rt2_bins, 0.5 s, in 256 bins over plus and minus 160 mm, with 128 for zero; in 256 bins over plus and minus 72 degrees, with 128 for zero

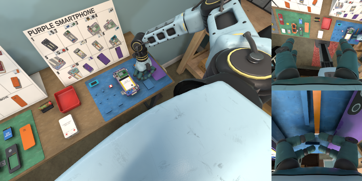R 363 -340 826, -29 2 -96, -7 -100 0, 6, tips 19 -11 109, 19 11 109, -19 11 109, -19 -11 109. L 508 172 1317, 0 0 -100, 0 -100 0, 112, tips 19 66 131, 19 -66 131, -19 -66 131, -19 66 131. Base. Head -40 64. Camera 102 -44 1460, 33 -28 -90, -65 -76 0

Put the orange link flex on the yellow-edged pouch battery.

0 128 128 126 128 128 128 255 128 132 128 128 124 127 128 124 127 128 132 127 128 128 128 128 128 128 0 128 128 128 128 128 128 128 128 128 128 128 128 128 128 128 128 128
